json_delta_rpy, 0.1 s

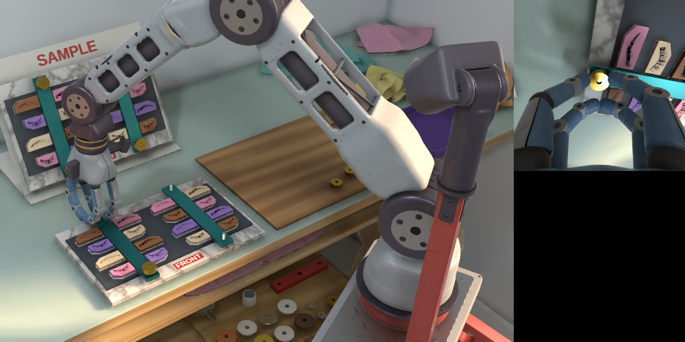R 888 91 48, 1 6 -100, -98 22 0, 19, tips 19 -17 147, 18 18 146, -18 7 142, -18 -6 143. Base. Camera 94 1056 1051, 34 -73 -59, -89 -46 5

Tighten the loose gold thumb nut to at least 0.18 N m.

{"arm": {"position": {"x": 2.8, "y": -1.6, "z": 0.1}, "rotation": {"roll": 0.0, "pitch": 0.0, "yaw": -10.9}, "grip": 0.04, "thumb": {"thumb_x": -0.1, "thumb_y": -0.8, "thumb_z": 1.0}}}
